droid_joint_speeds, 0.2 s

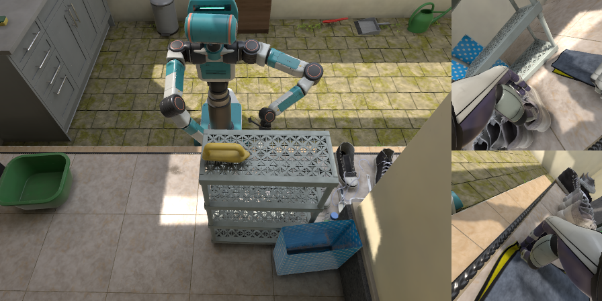R joints 99 3 -146 87 -13 4 92, 438 65 14, 1 -7 -100, -11 99 -7, 0, tips 16 43 119, 21 57 122, 4 58 121, -13 54 119, -27 56 107. L joints 89 71 -101 125 36 -51 65, 512 242 196, 0 0 -100, -99 17 0, 40, tips 15 -20 122, 21 -75 123, 4 -75 123, -12 -76 120, -27 -77 107. Torso joints 183. Camera 1451 116 1580, -57 -3 -82, -2 100 -3

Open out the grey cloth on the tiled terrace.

[0.08, 0.02, -0.01, 0.09, 0.02, -0.01, 0.01, 1.00, 0.000, 0.000, 0.000, 0.000, 0.000, 0.000, 0.000, 0.000, 0.000, 0.000, 0.000, 0.000, 0.000, 0.000, 0.000, 0.00, 0.00, 0.00, 0.01, 0.00, 0.00, 0.00, 0.57, 0.000, 0.000, 0.000, 0.000, 0.000, 0.000, 0.000, 0.000, 0.000, 0.000, 0.000, 0.000, 0.000, 0.000, 0.000, 0.000]
